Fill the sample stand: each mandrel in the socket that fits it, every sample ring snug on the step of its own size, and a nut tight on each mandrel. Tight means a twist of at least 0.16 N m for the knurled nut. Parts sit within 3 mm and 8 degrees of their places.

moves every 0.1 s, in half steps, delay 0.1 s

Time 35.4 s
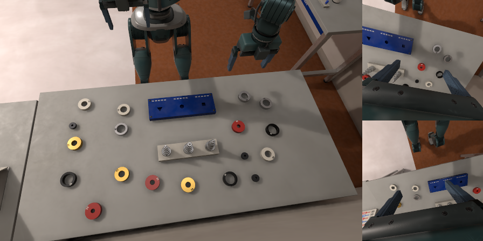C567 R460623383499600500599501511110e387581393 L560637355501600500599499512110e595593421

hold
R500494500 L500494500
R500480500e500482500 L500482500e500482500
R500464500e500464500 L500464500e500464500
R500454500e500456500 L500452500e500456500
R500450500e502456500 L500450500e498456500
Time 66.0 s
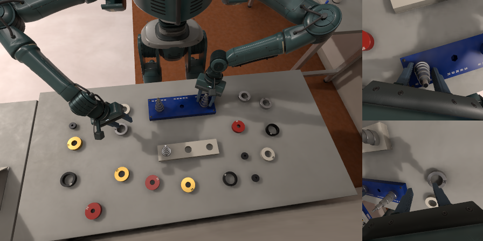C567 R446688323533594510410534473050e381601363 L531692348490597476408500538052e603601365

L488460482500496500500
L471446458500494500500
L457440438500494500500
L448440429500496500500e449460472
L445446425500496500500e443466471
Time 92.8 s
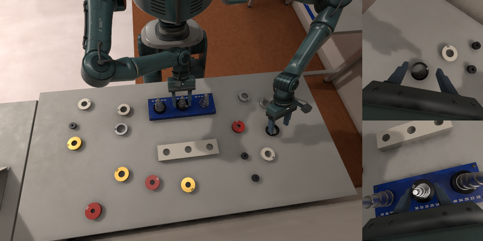C567 R506694346505586450401500488054e443620337 L608690318522586455410500455071e628605401

R500508500
R500508500
R500510500
R500508500
hold
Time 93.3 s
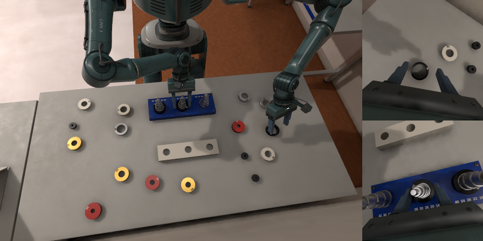C567 R506696346506586449401500489054e443621337 L608690318522586455410500455071e628605401

R500500500
hold
hold
hold
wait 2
R500502500502500500517 L502512502
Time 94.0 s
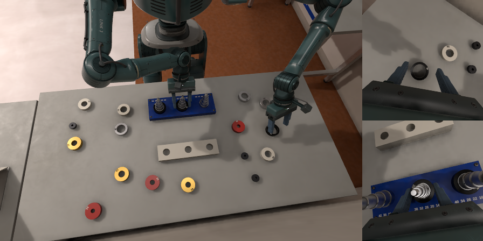C567 R506696346505586450401500488054e443621337 L608690318522586455410500455071e628605401

L502526504
R500500500500500500500 L502538504
R500496500 L500542504
R500484500 L500538502
R500466500 L500528502500500500473
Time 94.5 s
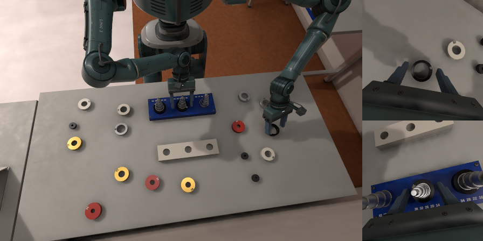C567 R506694346506587450401500488071e443620337 L608699319522587455410500456071e627609398

R498444500 L500514500
R500428500
R500422500e495454493
R498426500e497454496
R500444500e498466498
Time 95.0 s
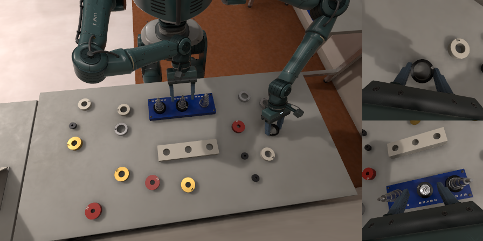C567 R506678346506587450401500488071e441612336 L608701319522586455410500456055e626610398

R500464500e496476498
R500482498
hold
R500500500
hold
R498500500 L500496500
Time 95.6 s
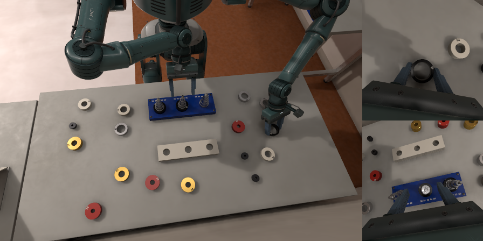C567 R505671346505587450401500489071e440606335 L608701319522586455410500456055e626610398

R483498494 L498480502
R461494485 L489458505
R435490474 L466440512e507476513
R415490466 L443430521e503474506
R406494460 L426430527
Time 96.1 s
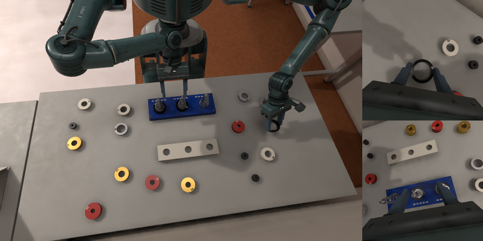C567 R492669341506587451401500489071e423603337 L601689322522586455410500456055e628605401

R404498460 L420434531
R402504460e383482554 L418438530
R402512460 L414442532
R404522460498500500500 L409448533
R408534463 L409456535
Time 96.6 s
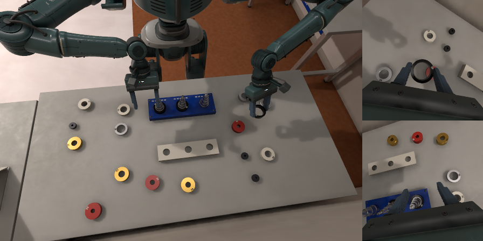C567 R465671330506587451401500488071e391601353 L578672331522586455411500455055e626601395

R412544463 L405462535
R416552464 L403472537e455484422
R421556468e455510555 L401482538
R431554472 L401490538
R452544480 L399500538
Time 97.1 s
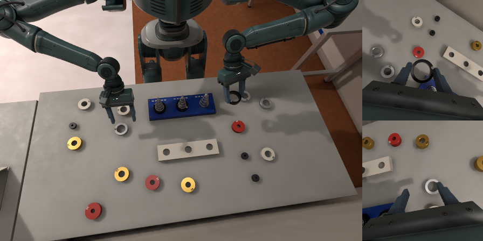C567 R443685321506587450401500488071e376605370 L551665341523586455411500455055e611599374

R473536491e490520517 L403510535
R489518495e495516509 L422522529
R496506498 L447538520
L474554511502500502500
L492566503
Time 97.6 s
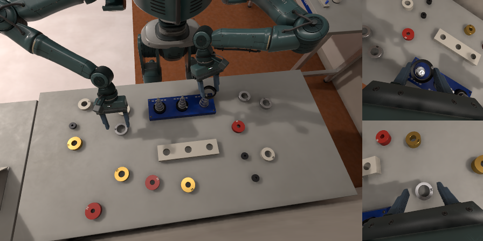C567 R439690320506587451401500488071e375608372 L532673348523586455411500455055e592607359

L498572500e490540499
L500570502e488534499
L500556502
L500540500
L500522500
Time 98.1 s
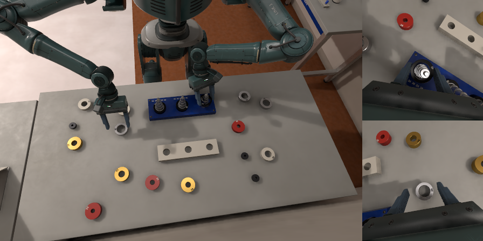C567 R440690320506587451401500488071e375608372 L532690348522586455411500455055e590616358

hold
hold
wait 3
L496500503
L494504503
L496508502
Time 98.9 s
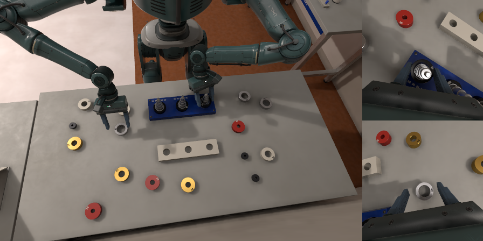C567 R439690320506587451401500488071e375608372 L532691348522586455410500456055e589617358

L500510500
L502512500
L502516500
L498498500
L498486500500500500500
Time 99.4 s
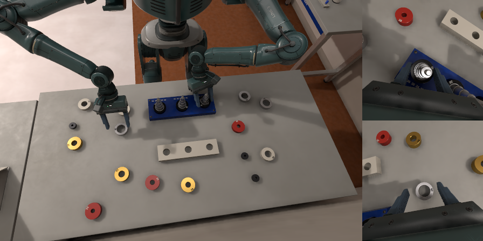C567 R440690320506587451401500488071e375608372 L532693348522586455410500456055e589618358

hold
L500500500
hold
hold
L500502500
L500504500
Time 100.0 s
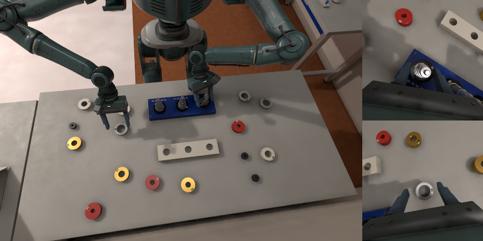C567 R440690320506587451401500488071e375608372 L531691348522586455410500456055e589618358

hold
hold
hold
hold
L500496500
L500494500
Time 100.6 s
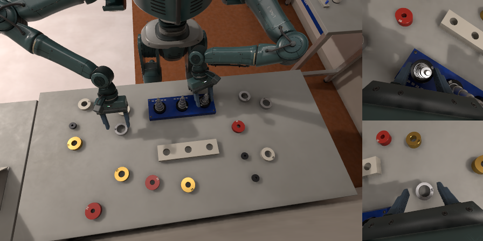C567 R439690320506587451401500488071e375608372 L531692348522586455410500456055e589618358

hold
L502498500
L502502500
L502508500
L500510500
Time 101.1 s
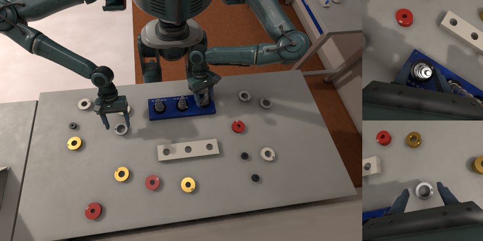C567 R439690320506587451401500488071e375608372 L532692348522586455410500456055e589618359

L500510500
L500510500
L500510500
L500510500
L500510500
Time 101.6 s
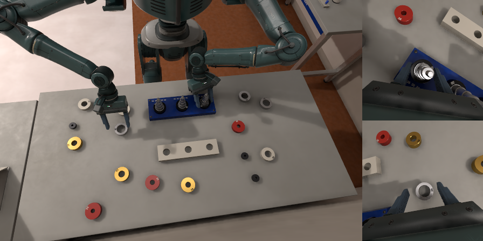C567 R439690320506587451401500488071e375608372 L532695348522586455410500456055e589620359

L500510500
L500508500
hold
L500500500
hold
hold
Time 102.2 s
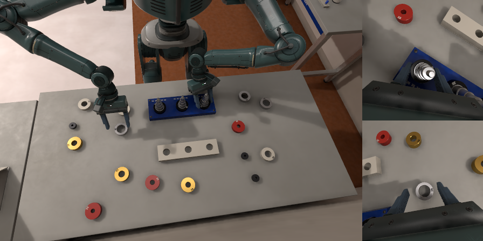C567 R439690320506587451401500488071e375608372 L532695348522586455410500456055e589620359

hold
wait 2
R500512502 L500500500502500500517
R500526502
R500538502
R500544502 L500498500
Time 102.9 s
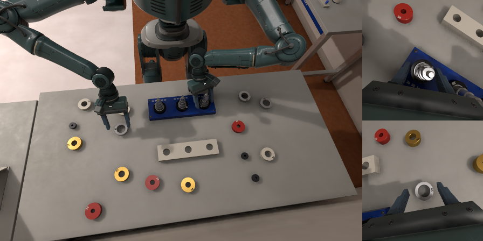C567 R439694320506587450401500488071e376610371 L532695348522587455410500456071e589620359

R500538502 L500484500
R500528502500500500473 L500466500
R500514500 L500446500498500500500
L500428500
R500500500 L502422500e506450497
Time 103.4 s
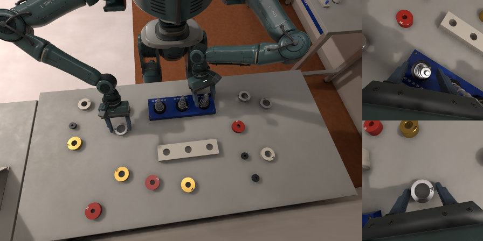C567 R439701320506587450401500488057e377613369 L532686348522586455410500456072e591614359

L502428500
L500444498
L500462498
L500482500
hold
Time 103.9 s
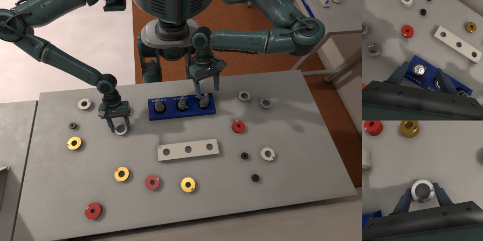C567 R439701320506587450401500488055e377613369 L532670348522587455410500455072e592606359

hold
R502482500 L518504498500496500500
R510462501500498500500 L539508497500490500500
R534444504500496500500e503478490 L565512498500484500500
R556438507500496500500e520478470 L583514498500480500500
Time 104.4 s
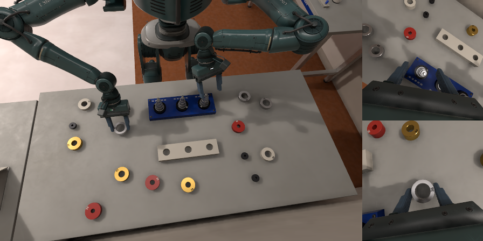C567 R441696320506587451401500487055e377610369 L538672348525587456413500451072e599606363

R572438507500494500500e531482457 L595516497500478500500
R582442508e543486447 L598518502500474500500
R586446508500496500500e554486440 L600518508500470500500
R585448510500496500500 L597518514500470500500
R587450512500496500500 L596518522500468498500
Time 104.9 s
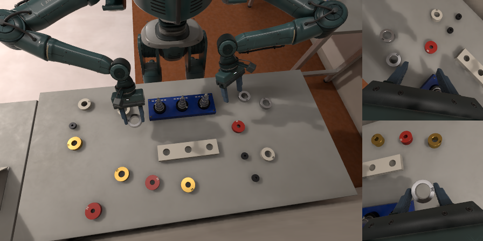C567 R462680322508587451401500483055e389606354 L564676349534587464427500431072e619606383

R589454517500494500500 L591516529500466498500e544498574
R590458519500494500500 L586518537500470500500e539496579
R592464523500496500500e589484450 L584518540500474500500e534498585
R593470529500496500500e594490455 L578520542500474500500
R593476533500494500500e597494463 L568522538500476500500
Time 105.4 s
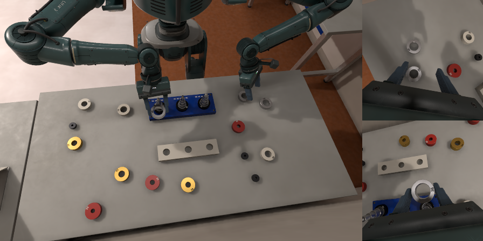C567 R487668327510587451402499479055e413602340 L589681358543587475450500414072e629606405

R592484541502494498500e600500470 L545524528500482500500
R591488543500496498500e603502478 L523520513500488498500
R591496545500496498500e607506485 L510512503
R589500549500494500500
R589502549500494500500 L500498500
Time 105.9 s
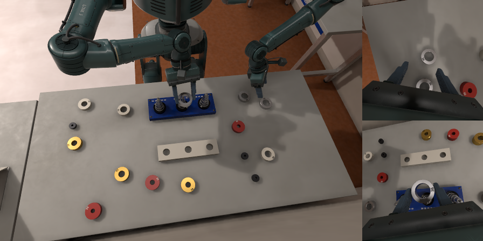C567 R512665338513587452403500475055e442603335 L598686363546586480460500408072e630607411

R585508548
R566522538500496500500
R543536525
R521548513500498498500
R506554503
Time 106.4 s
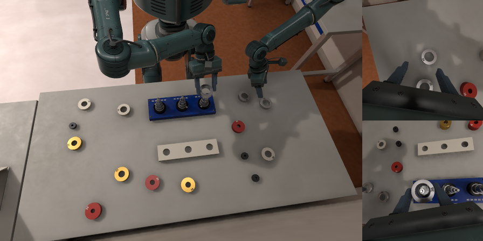C567 R530671348514587452404499472055e460610338 L598686363546586480460500408072e630607411

R500556498
R500556500
R500546500e505518505
R500530500
R500514500
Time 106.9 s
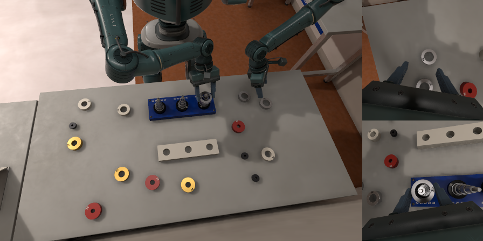C567 R531685348514586452404500471055e461616339 L598686363546586480460500408072e630607411

hold
R500500500
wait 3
R500500498
R500504498
R500508500
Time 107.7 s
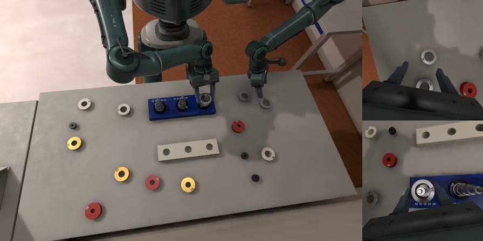C567 R531687348514587452404500471055e461617339 L598686363546586480460500408072e630607411

R500510500
R500510500
R500512500
R500512500
R500510500
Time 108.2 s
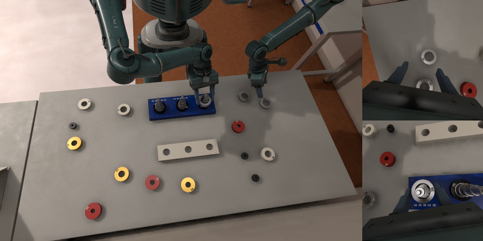C567 R531690348514587452404500471055e461619339 L598686363546586480460500408072e630607411

R500510500
R500510500
R500510500
R500510500
hold
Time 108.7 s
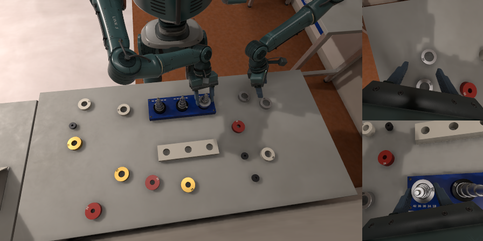C567 R531691348514586451404500471055e461620340 L598686363546586480460500408072e630607411

R500500500
hold
hold
hold
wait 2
R500500500500500500512
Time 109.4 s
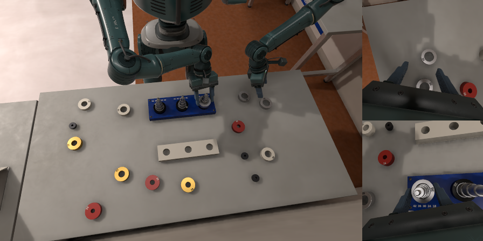C567 R531691348515586452404500471055e461620340 L598686363546586480460500408072e630607411

hold
hold
hold
R500494500502502500505 L494500499
R498474500502506500500 L476500497
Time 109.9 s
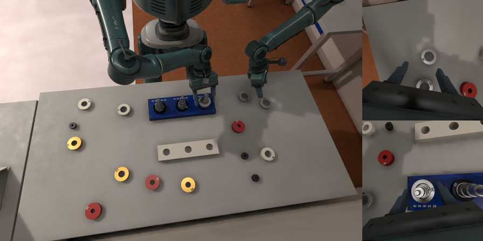C567 R531691348514587452404500472072e461620340 L597686363546586480460500408072e630607410

R489454491500512500500 L456502495
R473440473500518500500 L440502493
R457436455500522500500 L438508493
R443450439500522500500 L456518495
R434466428500520502500 L478522497
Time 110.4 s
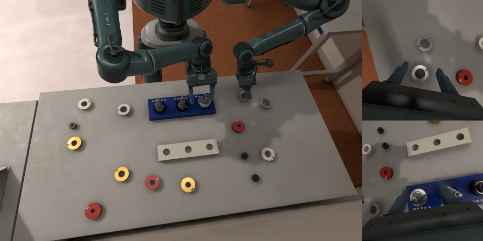C567 R522676339506587451401500488072e452612336 L584688361546586480460500408072e625611394

R431474423500520502500
R429478421500522500500e426472495
R427480421498522500500 L500500500e500494498
R424482426500522500500
R419484434500522500500
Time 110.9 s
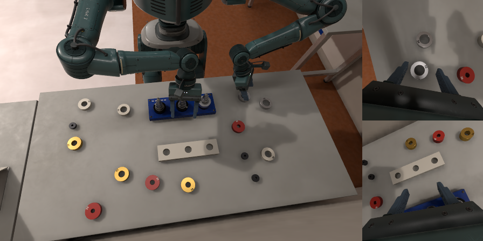C567 R502670318496587450400500508072e432605336 L583690361546586480460500408072e624611392

R410488443500524502500
R402488458500526502500
R396492475500528500500
R394500495498528500500
R396506512498526500500
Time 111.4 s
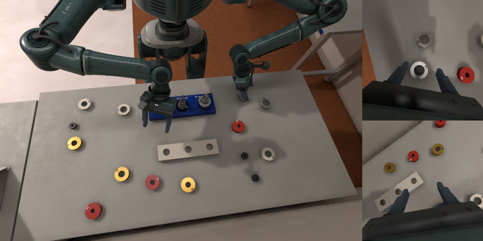C567 R477668309485587453405500530072e415604340 L583690361546586480460500408072e624611392

R398510530500524502500e425498537
R402512545502524502500e433498540
R409514554500522500500e434506546
R410518560500522500500e433510552
R412518562500522502500e433508556
